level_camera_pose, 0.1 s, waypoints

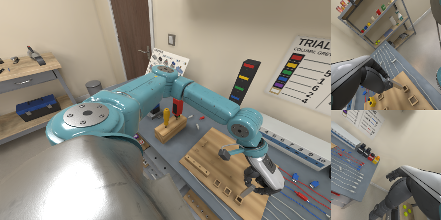R 501 179 -318, 0 100 0, 87 0 49, 96, tips 15 -12 123, 21 106 124, 4 106 125. L 272 437 145, 0 100 0, -71 0 70, 0, tips 15 -36 124, 16 -57 125, 6 -44 66. Base. Head 61 40. Camera 584, 0 65 76, 100 0 0
R625545170500600500587500549096t500500500i500500500m500500500 L568609286500600500429500570000t500500500i500500500m500500500 B500500500 E500500

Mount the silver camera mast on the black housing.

R625545171 L567599289500600500420500560000t501487496i502512496m500500497 E498502
